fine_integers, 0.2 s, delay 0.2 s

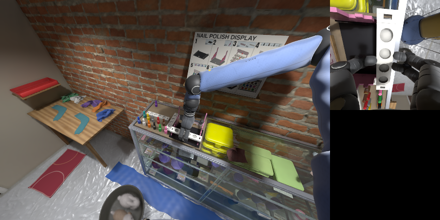R 589 -140 1177, -2 0 -100, -91 42 2, 36, tips 0 -31 158, 15 28 160, -15 28 160. Base. Head 0 40. Camera 143 -7 1769, 76 0 -65, 0 -100 0
58865,-13963,117744,16865,-26259,-202,3583,0,-3060,15826,1517,2780,15996,-1517,2766,15982,0,0,0,-5,7012

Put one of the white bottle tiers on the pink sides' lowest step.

59009,-14078,117010,16889,-26291,-174,2105,0,-2589,15650,1517,2443,15891,-1517,2414,15871,31,-1,1,16,7007
